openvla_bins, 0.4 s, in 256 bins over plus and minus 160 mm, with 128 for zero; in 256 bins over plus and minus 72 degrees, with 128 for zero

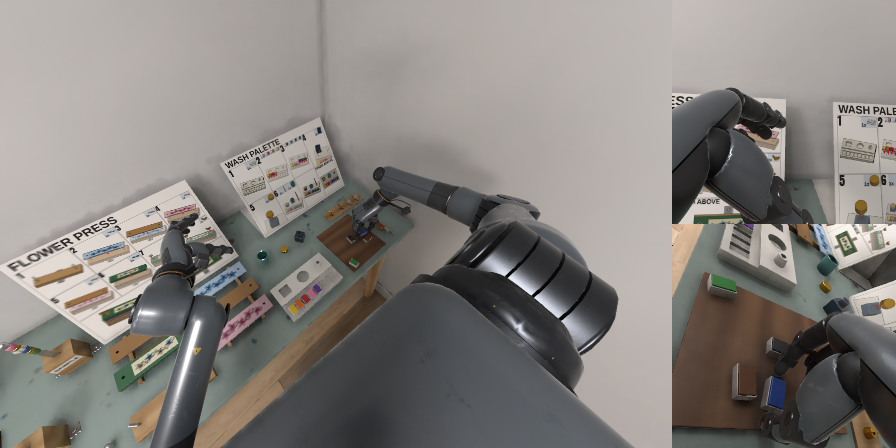R 102 22 875, -1 60 80, -95 25 -20, 22, tips 17 20 123, 26 73 125, 6 44 75, -13 40 67. L -305 27 560, 24 -18 95, 79 60 -8, 96, tips 17 13 122, 29 -106 123, 6 -107 125, -18 -107 121. Base. Camera 1534, 0 -61 -79

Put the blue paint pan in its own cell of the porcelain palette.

128 128 128 128 128 128 38 128 132 128 128 123 128 128 128 128 128 128 128 128 128 128 128 128 128 255 128 128 128 128 128 128 128 128 128 128 128 128 128 128 128
